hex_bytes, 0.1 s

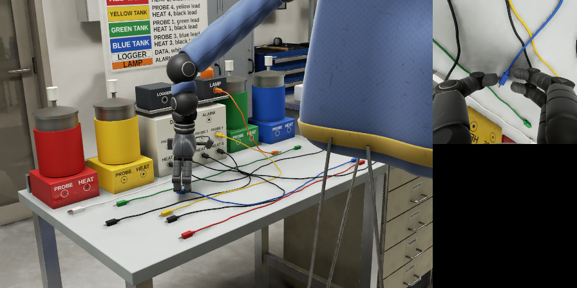R -114 555 1418, -5 100 2, -5 1 -100, 23, tips 0 -24 159, 15 21 160, -15 22 160. Base. Camera 575, -1 28 96, 100 3 0

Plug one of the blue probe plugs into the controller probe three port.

8028058118147CB873D94800800800800800800800800800800800800
